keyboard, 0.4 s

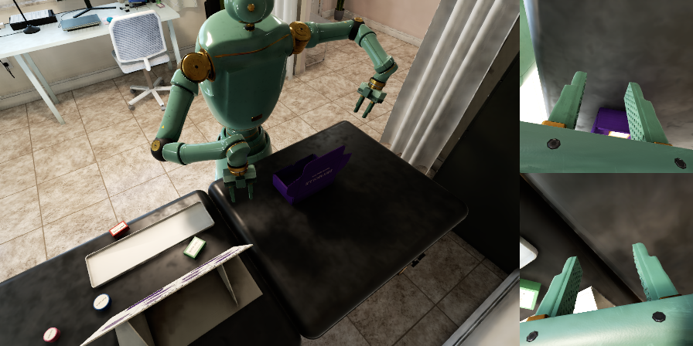R -80 811 615, 4 98 -20, 98 0 20, 53. L 443 759 1047, -31 93 -20, 54 0 -84, 40. Base. Camera 1578, -1 74 67, 100 2 0

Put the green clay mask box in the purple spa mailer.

R> a82 f13 s68 e20
